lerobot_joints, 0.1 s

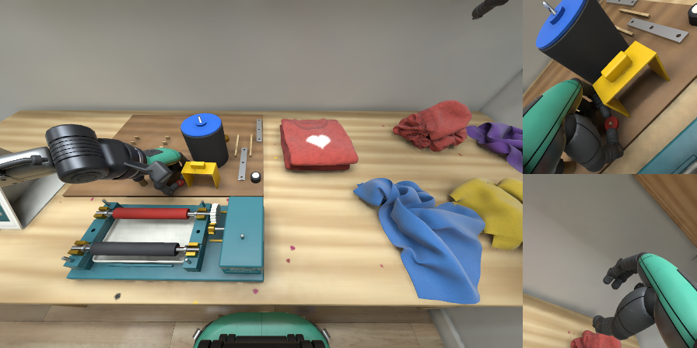R joints 96 67 -37 116 52 -87 43, 572 -322 353, 49 -9 -87, 85 -16 50, 48, tips 15 15 125, 24 78 126, 6 79 126, -10 40 66, -21 39 59. L joints 119 79 -113 135 57 -56 51, 475 213 11, 0 1 -100, -97 26 0, 8, tips 18 -30 106, 18 -62 109, 7 -44 66, -10 -41 59, -21 -41 52. Torso joints 141. Base. Head 0 34. Camera 202 0 372, 65 0 -76, 0 -100 0
{"right_j1.pos": 95.8, "right_j2.pos": 66.7, "right_j3.pos": -37.0, "right_j4.pos": 115.6, "right_j5.pos": 52.4, "right_j6.pos": -87.4, "right_j7.pos": 43.2, "right_grip.pos": 50, "right_thumb_x.pos": 15.0, "right_thumb_y.pos": 15.2, "right_thumb_z.pos": 124.6, "right_index_x.pos": 24.2, "right_index_y.pos": 78.1, "right_index_z.pos": 125.6, "right_middle_x.pos": 6.3, "right_middle_y.pos": 78.8, "right_middle_z.pos": 125.6, "right_ring_x.pos": -9.7, "right_ring_y.pos": 40.2, "right_ring_z.pos": 65.9, "right_little_x.pos": -21.3, "right_little_y.pos": 38.8, "right_little_z.pos": 59.3, "left_j1.pos": 119.5, "left_j2.pos": 78.9, "left_j3.pos": -112.6, "left_j4.pos": 134.7, "left_j5.pos": 57.1, "left_j6.pos": -56.1, "left_j7.pos": 51.3, "left_grip.pos": 8, "left_thumb_x.pos": 17.7, "left_thumb_y.pos": -30.3, "left_thumb_z.pos": 106.3, "left_index_x.pos": 18.2, "left_index_y.pos": -62.0, "left_index_z.pos": 108.7, "left_middle_x.pos": 6.8, "left_middle_y.pos": -43.6, "left_middle_z.pos": 65.6, "left_ring_x.pos": -9.7, "left_ring_y.pos": -40.9, "left_ring_z.pos": 58.8, "left_little_x.pos": -21.4, "left_little_y.pos": -40.7, "left_little_z.pos": 52.0, "t1.pos": 141.0, "forward.pos": 0.0, "left.pos": 0.0, "turn_left.pos": 0.0, "pan.pos": 0.1, "tilt.pos": 34.4}

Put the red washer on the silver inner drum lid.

{"right_j1.pos": 95.7, "right_j2.pos": 66.7, "right_j3.pos": -37.0, "right_j4.pos": 115.6, "right_j5.pos": 52.4, "right_j6.pos": -87.4, "right_j7.pos": 43.2, "right_grip.pos": 50, "right_thumb_x.pos": 15.1, "right_thumb_y.pos": 14.7, "right_thumb_z.pos": 124.6, "right_index_x.pos": 24.2, "right_index_y.pos": 77.9, "right_index_z.pos": 125.6, "right_middle_x.pos": 6.3, "right_middle_y.pos": 79.0, "right_middle_z.pos": 125.5, "right_ring_x.pos": -9.7, "right_ring_y.pos": 40.2, "right_ring_z.pos": 65.7, "right_little_x.pos": -20.9, "right_little_y.pos": 38.8, "right_little_z.pos": 58.7, "left_j1.pos": 121.5, "left_j2.pos": 79.5, "left_j3.pos": -110.1, "left_j4.pos": 135.2, "left_j5.pos": 61.5, "left_j6.pos": -58.6, "left_j7.pos": 49.1, "left_grip.pos": 6, "left_thumb_x.pos": 17.7, "left_thumb_y.pos": -30.3, "left_thumb_z.pos": 105.3, "left_index_x.pos": 18.2, "left_index_y.pos": -58.0, "left_index_z.pos": 106.7, "left_middle_x.pos": 6.8, "left_middle_y.pos": -44.7, "left_middle_z.pos": 64.9, "left_ring_x.pos": -9.8, "left_ring_y.pos": -41.1, "left_ring_z.pos": 58.7, "left_little_x.pos": -21.4, "left_little_y.pos": -40.7, "left_little_z.pos": 53.0, "t1.pos": 141.2, "forward.pos": 0.1, "left.pos": -0.3, "turn_left.pos": 0.0, "pan.pos": 0.0, "tilt.pos": 34.4}
